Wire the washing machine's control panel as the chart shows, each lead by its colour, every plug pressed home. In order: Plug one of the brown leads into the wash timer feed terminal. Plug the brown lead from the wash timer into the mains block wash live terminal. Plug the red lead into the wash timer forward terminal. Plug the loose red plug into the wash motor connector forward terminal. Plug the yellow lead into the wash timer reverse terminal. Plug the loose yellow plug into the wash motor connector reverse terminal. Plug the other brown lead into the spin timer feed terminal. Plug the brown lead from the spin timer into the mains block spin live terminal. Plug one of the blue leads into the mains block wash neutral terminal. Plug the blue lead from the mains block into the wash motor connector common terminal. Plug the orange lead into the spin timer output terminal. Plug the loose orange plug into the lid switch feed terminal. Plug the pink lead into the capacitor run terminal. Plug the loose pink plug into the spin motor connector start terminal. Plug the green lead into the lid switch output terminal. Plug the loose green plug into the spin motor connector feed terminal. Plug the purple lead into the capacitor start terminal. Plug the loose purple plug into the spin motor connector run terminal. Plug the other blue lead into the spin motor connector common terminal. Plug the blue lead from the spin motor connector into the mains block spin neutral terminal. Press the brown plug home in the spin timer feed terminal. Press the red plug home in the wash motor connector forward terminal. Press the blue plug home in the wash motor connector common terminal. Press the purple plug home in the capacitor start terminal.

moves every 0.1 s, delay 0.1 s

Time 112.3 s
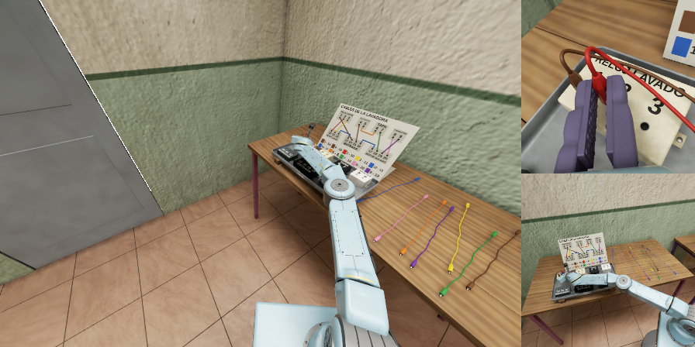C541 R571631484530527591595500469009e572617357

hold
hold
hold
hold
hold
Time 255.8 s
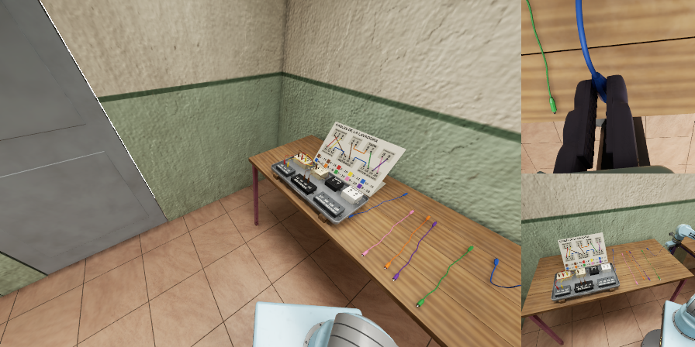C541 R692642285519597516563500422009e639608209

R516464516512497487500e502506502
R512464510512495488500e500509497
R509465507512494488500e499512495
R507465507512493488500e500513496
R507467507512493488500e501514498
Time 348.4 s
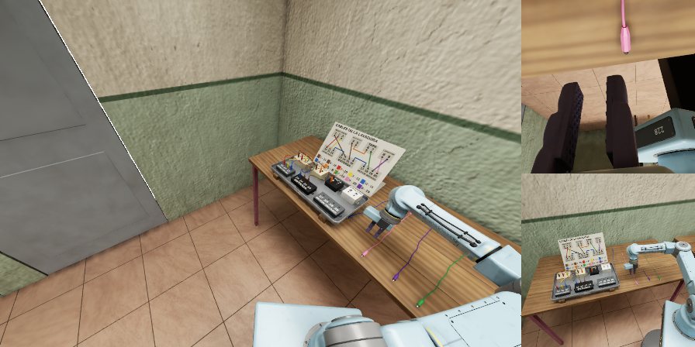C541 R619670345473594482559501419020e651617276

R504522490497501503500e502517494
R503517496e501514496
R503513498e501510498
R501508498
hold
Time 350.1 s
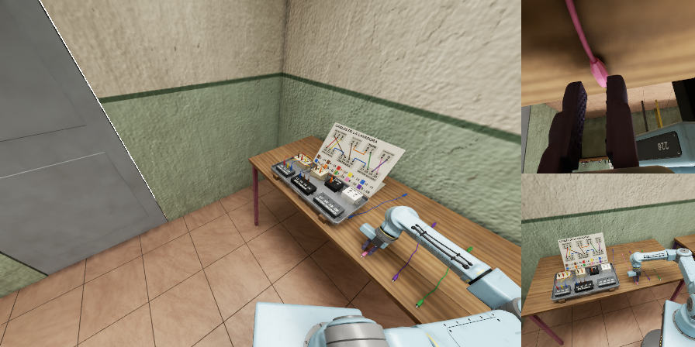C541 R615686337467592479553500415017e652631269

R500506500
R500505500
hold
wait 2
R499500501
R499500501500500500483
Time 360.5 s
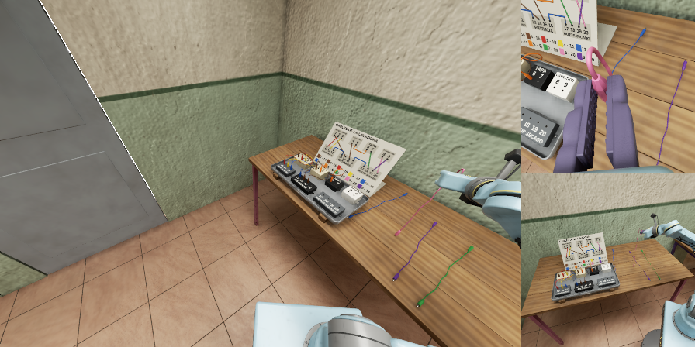C541 R648589347541539583590500456009e651613239

hold
hold
hold
hold
hold
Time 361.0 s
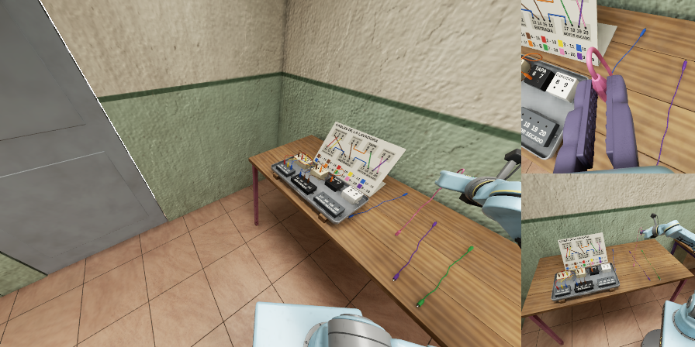C541 R648589347541539583590500456009e651613239

Re498492495
Re495480486
Re491472481
Re489470481
Re488469483
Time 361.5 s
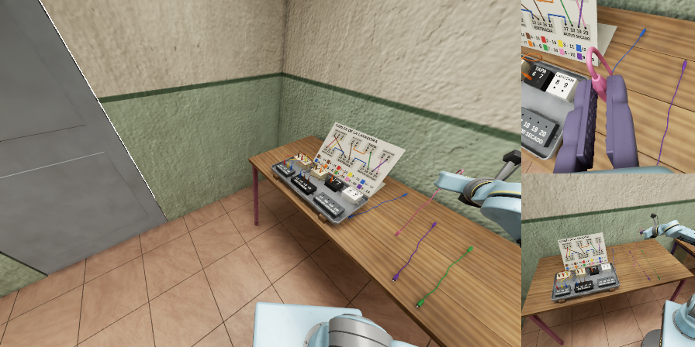C541 R648590347541539582590500456009e649606235

R500499500e487468484
Re485468486
Re484469488
Re483468489
Re482468491
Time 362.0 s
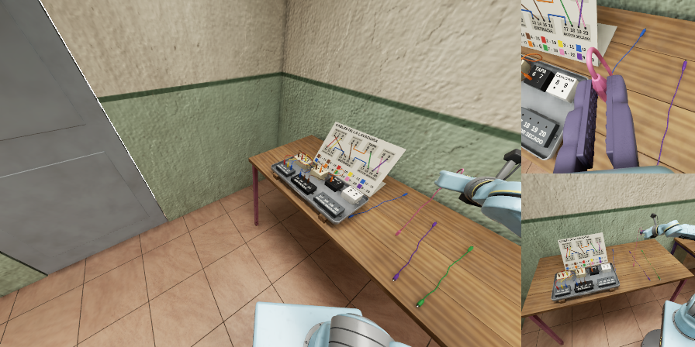C541 R648590347541539583590500456009e641589226

Re482469493
Re486477495
hold
hold
hold
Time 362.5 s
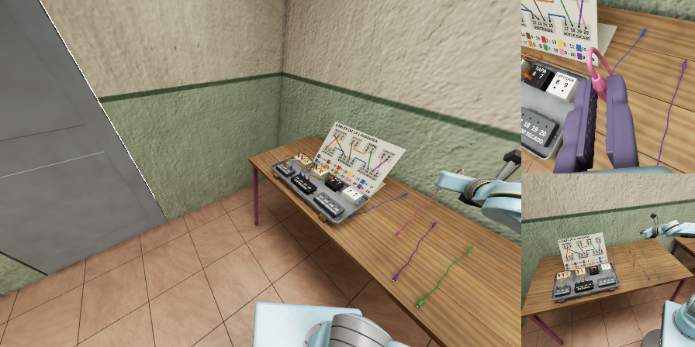C541 R648590347541539583590500456009e634576223

R500503499
R501507499
R502511498
R502513497
R503514496
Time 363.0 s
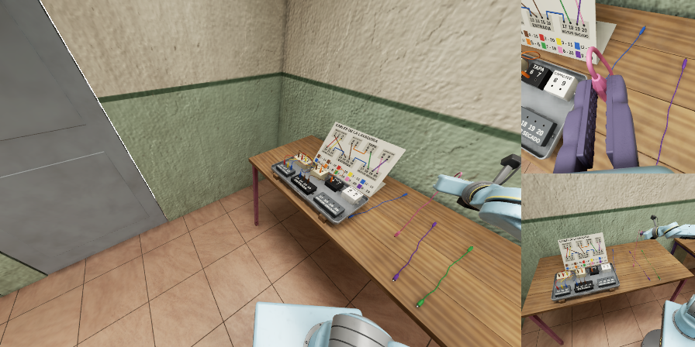C541 R649593346541539583590500456009e635578223

R503514497
R500514500
R498513504
R496513506e509513507
R495513506e509514508
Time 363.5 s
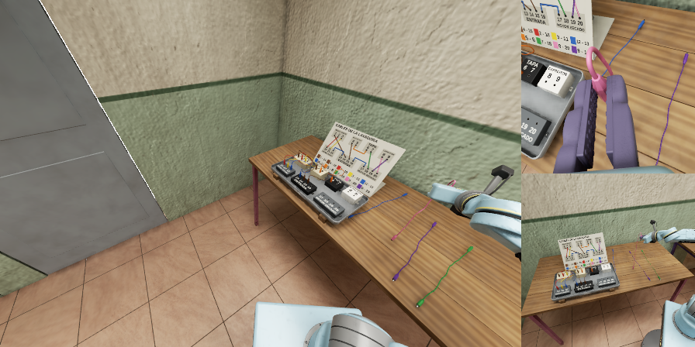C541 R649601346541539583590500456009e637583223

R494514509e509511511
R492515513e510509516
R492516516e510510519
R492516517e510510520
R490515519
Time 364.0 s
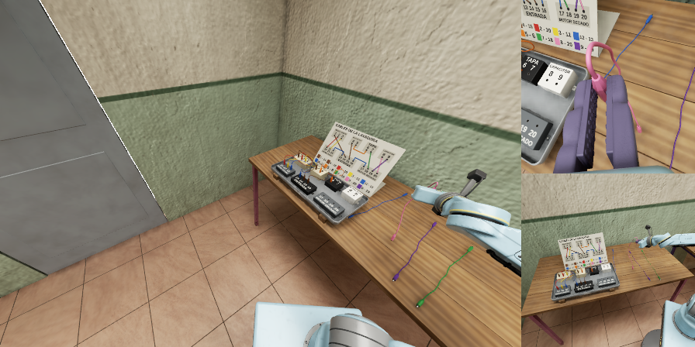C541 R645609353540539583590500456009e643590230

R489515523
R486515527
R483513530e509508539
R482512531e507509541
R483513532
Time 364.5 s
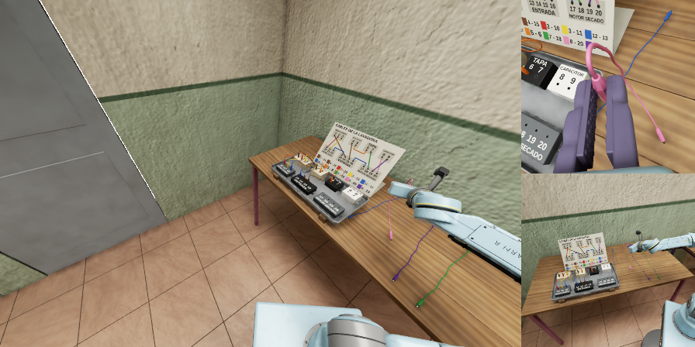C541 R638617367540539583590500456009e648594247

R484515533
R485515533
R485516532e501514540
R485517531e500517538
R485518530
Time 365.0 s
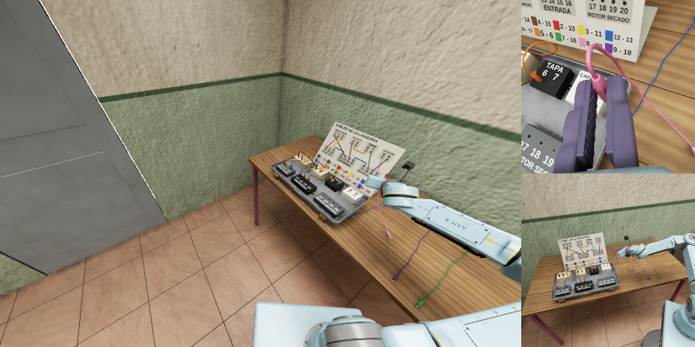C541 R629625385541539583590500456009e649599269

R485519530
R486521530501499499500
R488524529500498499500e496524531
R490526529500498500500
R490526528
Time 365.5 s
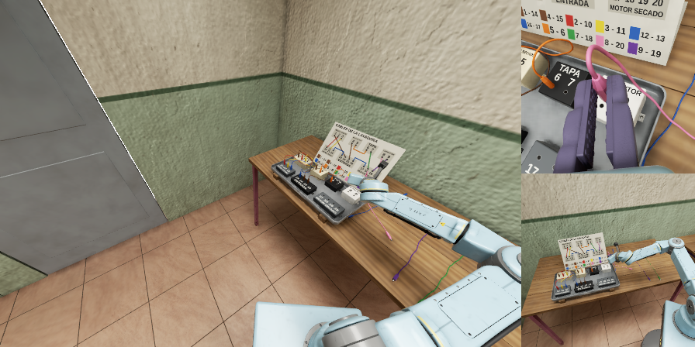C541 R622637401540539583590500457009e647609289

R492527522500499500500
R495526515500499500500
R498527509
R499526505e500525503
R500521502e501521500
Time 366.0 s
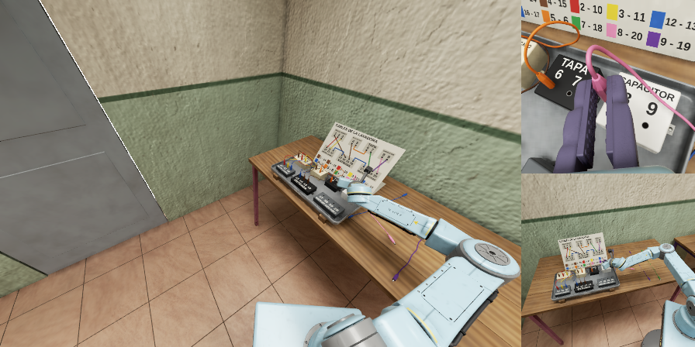C541 R619652410538539584591500459009e644621300

R501515500
R500513500
R500512500
R500510500
R500507500
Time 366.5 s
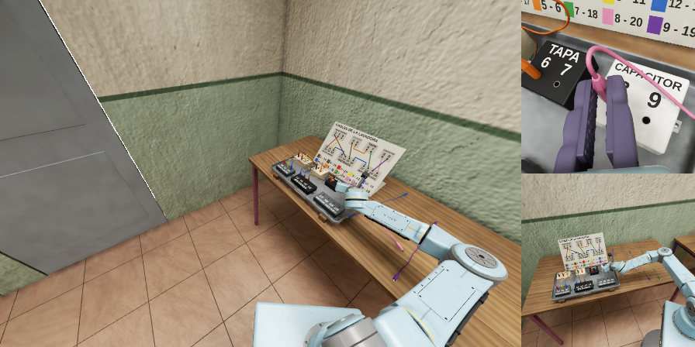C541 R619659411538539584591500459009e644628300

R500504500
hold
hold
hold
hold
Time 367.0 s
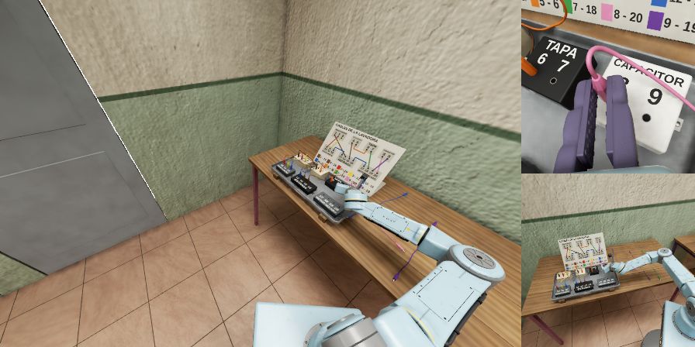C541 R619661411538539584591500459009e644630300

hold
hold
hold
hold
hold
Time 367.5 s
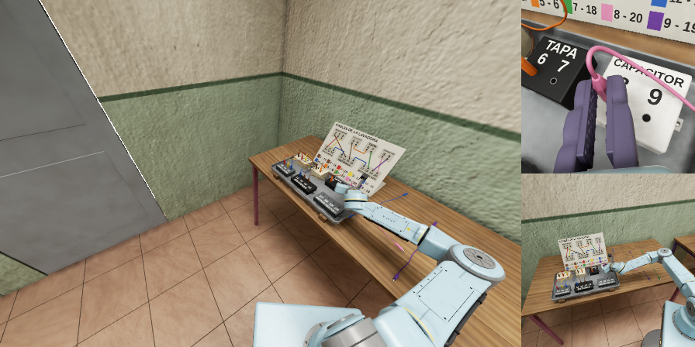C541 R619660411538539584591500459009e644629300

hold
hold
hold
hold
hold
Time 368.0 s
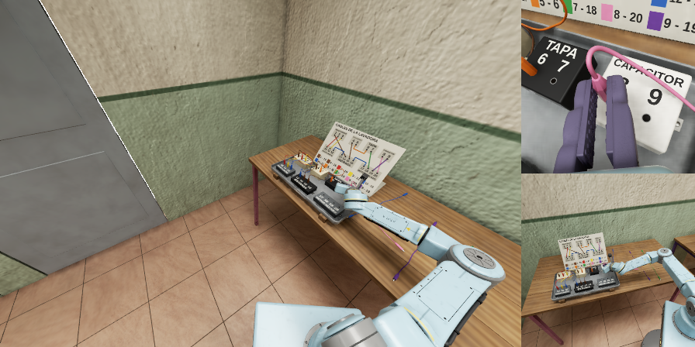C541 R619660411538539584591500459009e644629300

hold
hold
hold
hold
hold
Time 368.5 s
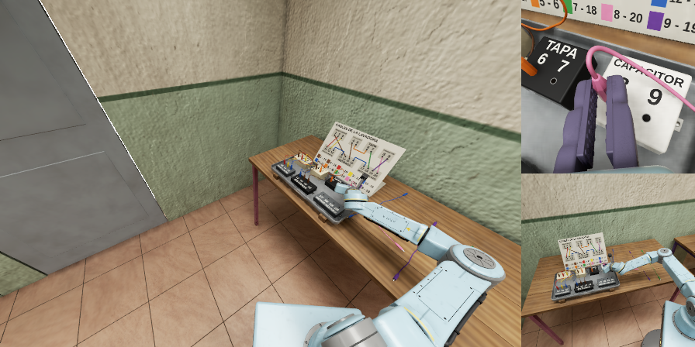C541 R619660411538539584591500459009e644629300

R501502499
R502504499
R501505499
R500506499
R500506499
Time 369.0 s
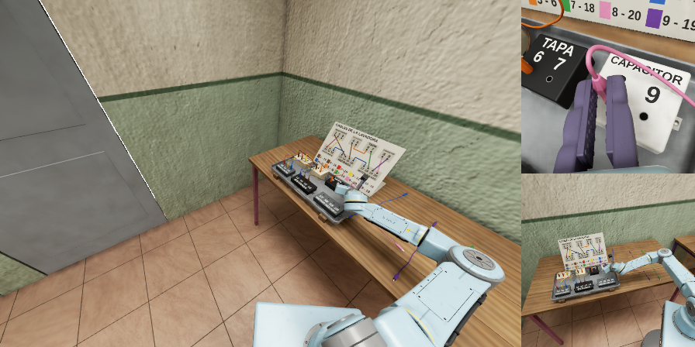C541 R620662410538539584591500459009e644630300

R500506500
hold
hold
hold
R501505500
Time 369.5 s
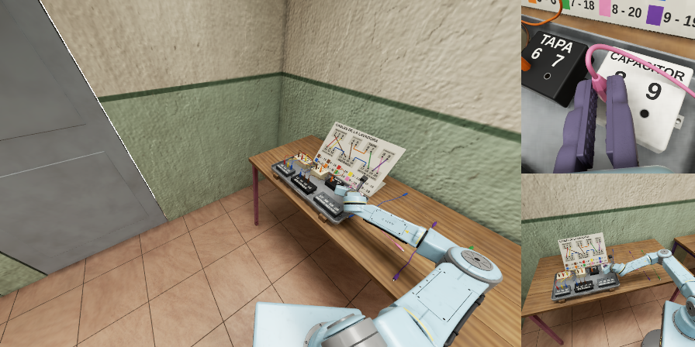C541 R619663410538538584591500459009e644632300

R501507500
R501508500
R501509500
R501509500
R501508500
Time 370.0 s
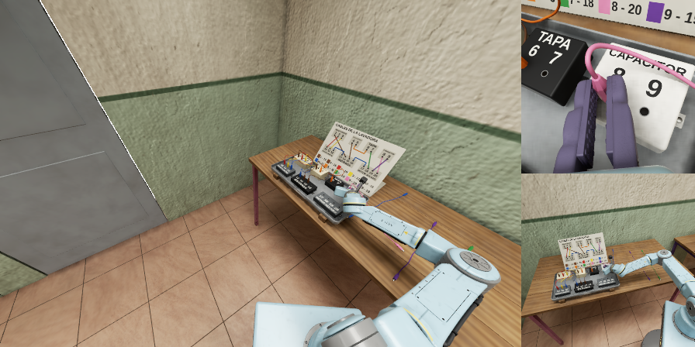C541 R619665410538538584591500459009e644633300

hold
R501509500
hold
hold
R501506500
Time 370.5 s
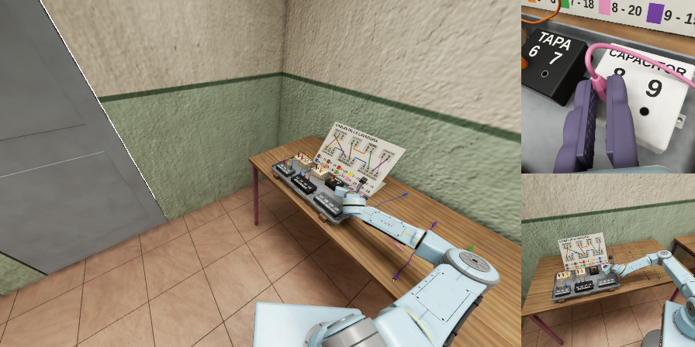C541 R620665411538537585591500459009e644634300

R501503500
R501501500
R501499499
R501498499
hold
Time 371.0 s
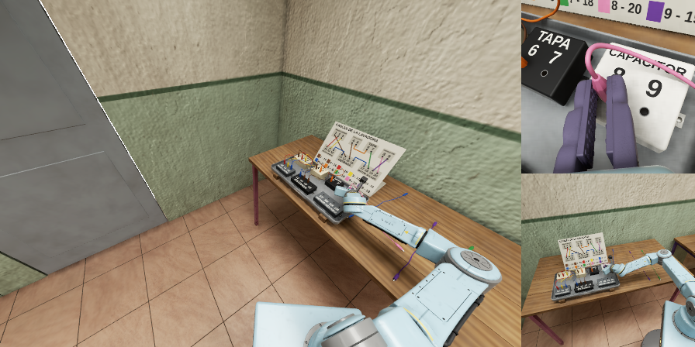C541 R619665410538539584591500459009e644633299

hold
R500499499500500500515
R500500500500500500507
R501500499
R501501499
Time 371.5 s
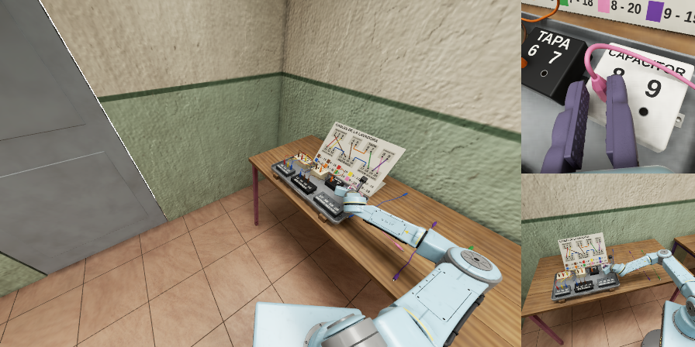C541 R619665410538539584591500459016e644632300

R500499496
R498497492
R495493488
R493490485e504498491
R492485482
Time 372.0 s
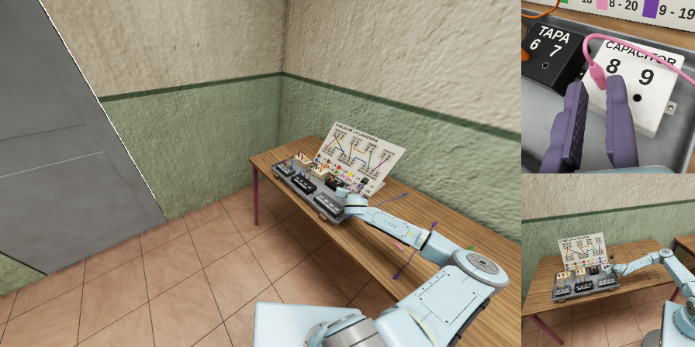C541 R618663406538539584591500459016e645631297

R492483481
R495487488
R498496496
R500501500500500500500
hold
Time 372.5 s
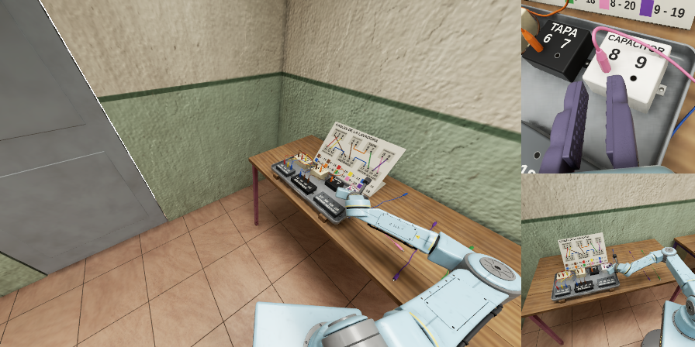C541 R615657400538539584591500459016e646628293

R501500500500500500504
R502498497497498501500
R503495492493496502500
R505492488489493503500
R507491485486491505500
R508490483484490505500e501453479
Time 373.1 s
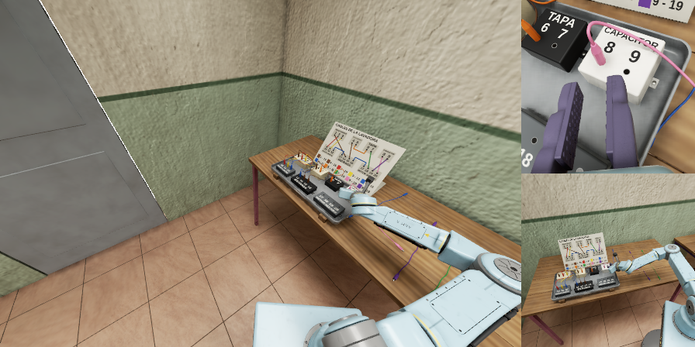C541 R617655397532548582594499465020e648619289

R508490482484490505500
R508493483484491505500
R510497483484491503500
R511500484483490502500e492469492
R513502485483491501500e494479495
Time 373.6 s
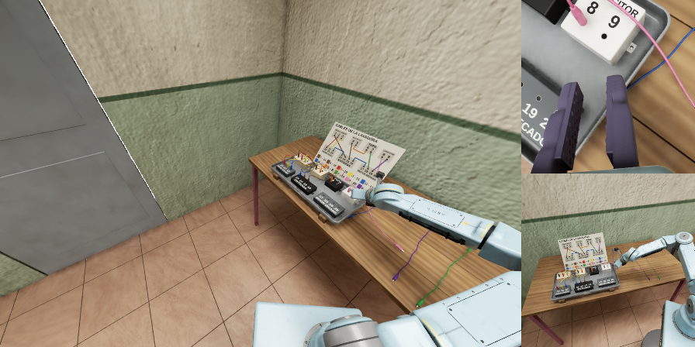C541 R621652387514572568598498482020e646595280

R514504485483491500500e495486498
R513505484484491500500
R513505483483490500500
R513505483483490500500
R513505484483490500500
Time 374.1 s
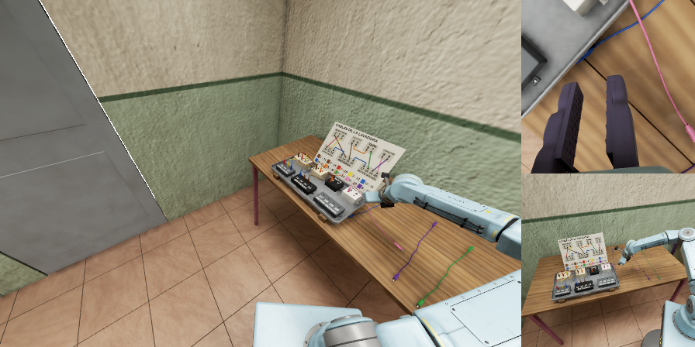C541 R629653379503590544600496501020e643588279

R514505483483491500500e499502508
R514505483483491500500
R515506483483491500500
R516510483484491498500
R519516482484490496500
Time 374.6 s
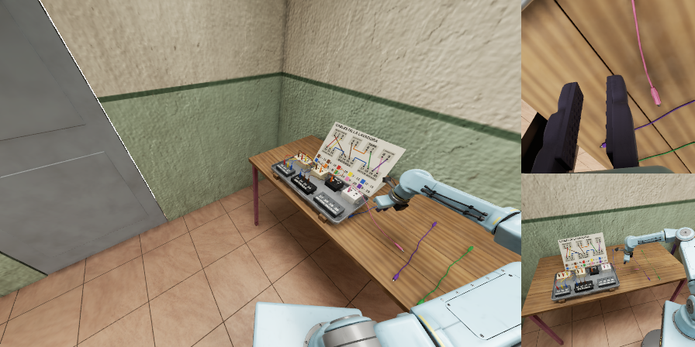C541 R636656369498599515598499520020e643588283

R520519481484490495500
R520521481484490494500e500509511
R520521481485490494500
R521521482486490495500
R516520486490493496500
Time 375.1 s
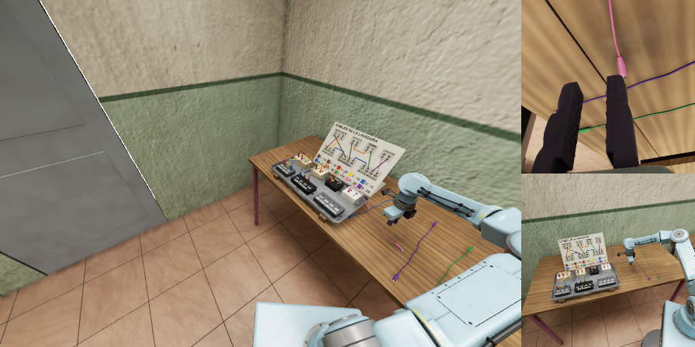C541 R647666359506599486592499538020e642591289

R509520491495496498500
R505516495498498499500
R503512497
R501506499
hold
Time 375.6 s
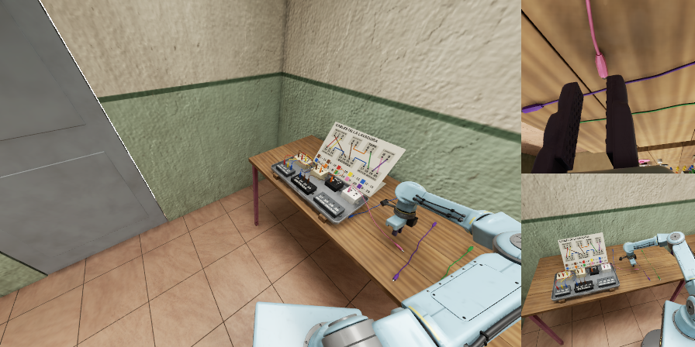C541 R652676354512597477589500545020e643596290

R500500500
hold
R500501499500501500497e502504499
R501505496499502500500
R503509492498502499500
R505514487496504498500
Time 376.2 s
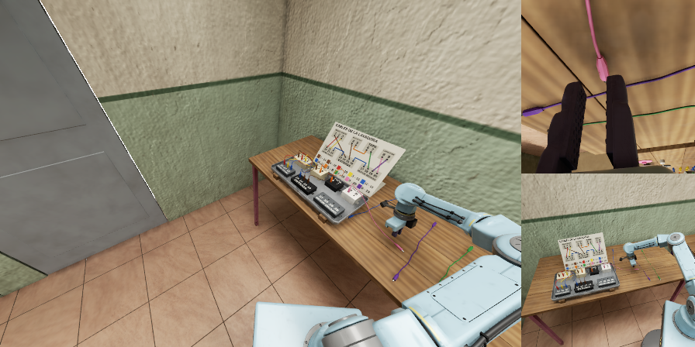C541 R652677354511596476590500544017e644598290

R506517484496505498500
R505517486497504499500
R503514491498503499500
R501511496
R500509499e502508501
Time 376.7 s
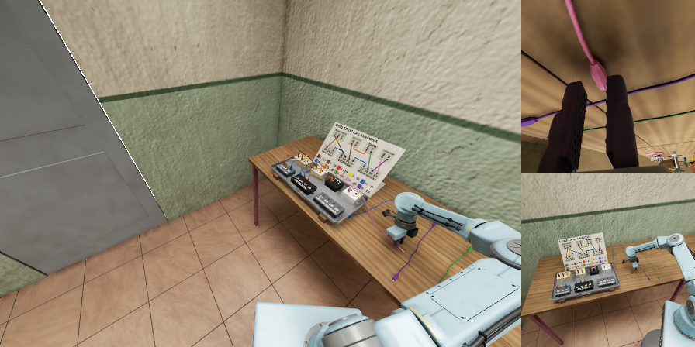C541 R655685347512595470593500538017e645601289

R499507500e502508500
R499505500
hold
R500501500
hold
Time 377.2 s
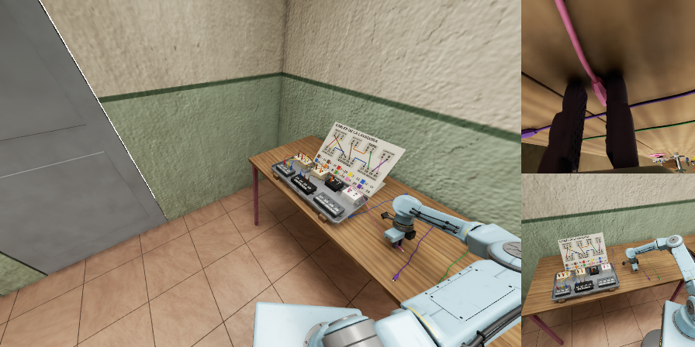C541 R655689347512595470593500537017e645603289

hold
hold
R500501500499500500491
R500501500499500500491
R500501500500500500483
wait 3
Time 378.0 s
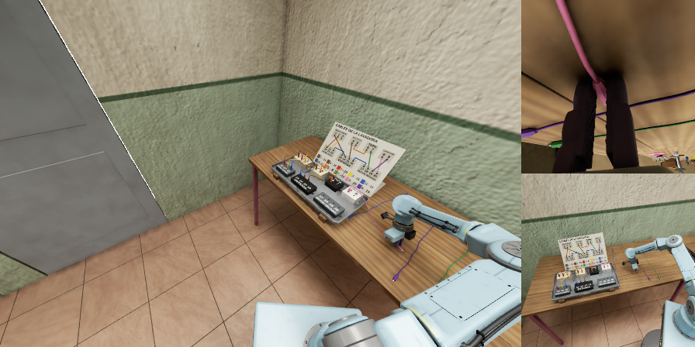C541 R655688347512594469593500537009e645603290

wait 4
R499495501
R498489501
R497481502
R497475503e496484499
R495474504
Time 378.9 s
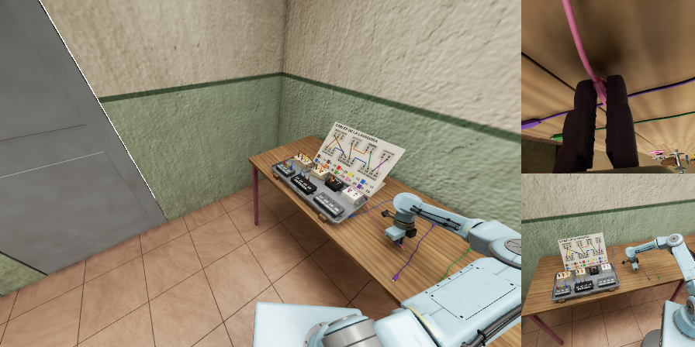C541 R654684347512594469593500537009e644600290

R494476505502501500500
R489480508508504502500
R485483512513506503500
R482485513516507504500e504495481
R482485514516507504500e504497480
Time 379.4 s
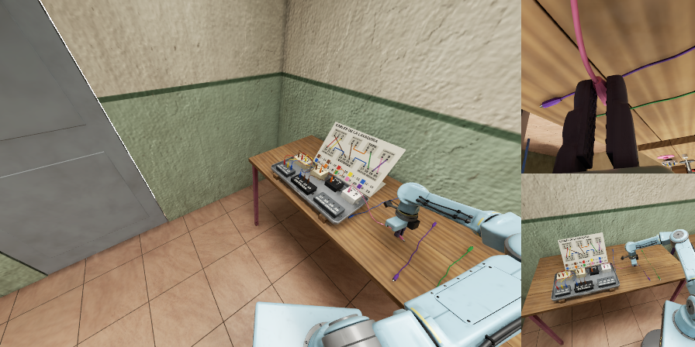C541 R649672351509597479595498533009e643591287

R483486514516507504500e504497481
R483485514516508504500e503497482
R482485514516508504500
R482485513516507504500
R482485514516507503500
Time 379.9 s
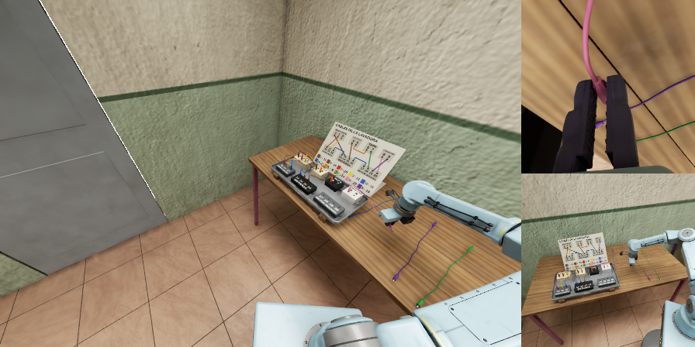C541 R639663359501600508598498518009e644589277

R483485514516507503500
R483487514516507502500e503501487
R482490514516508501500e503502489
R481492514517508500500
R480494514516508498500
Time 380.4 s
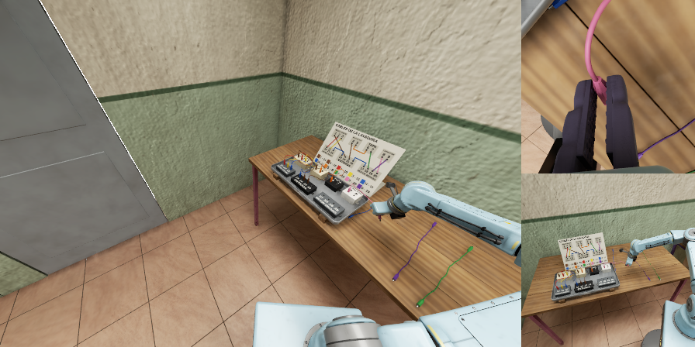C541 R629656366500593537600499503009e645588270

R480495514516508498500
R479496515516508498500e501505505
R480496514516508498500e504513507
R480495515516508497500e505518511
R480495515516508497500e506524514
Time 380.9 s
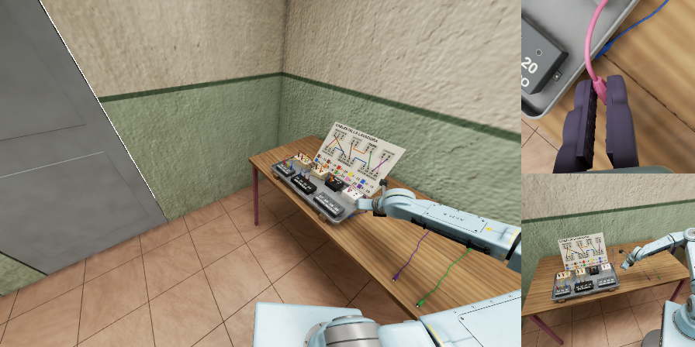C541 R618654374511578562599497487009e645589272

R480496514516508498500e506528517
R481496514516508498500e505530520
R481496513516508497500e502531524
R482501513516509497500e500534528
R484506513515509496500e498539531
